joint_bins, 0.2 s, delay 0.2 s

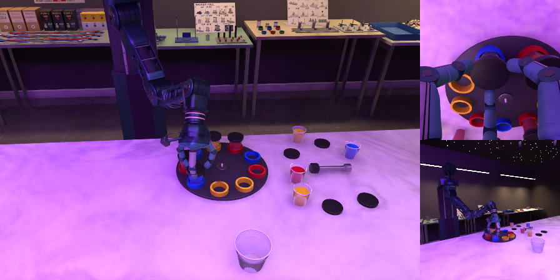R joints -27 44 75 -25 -87 -145, 601 215 74, 0 0 -100, -97 24 0, 56, tips 0 -37 152, 31 18 152, -31 18 153. Torso joints 697. Base. Camera 1371 156 671, -83 11 -54, 13 99 0

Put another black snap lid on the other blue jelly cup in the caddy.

128 128 129 128 127 127 102 128 126 128 130 130 128 126 130 128 128 128 128 128
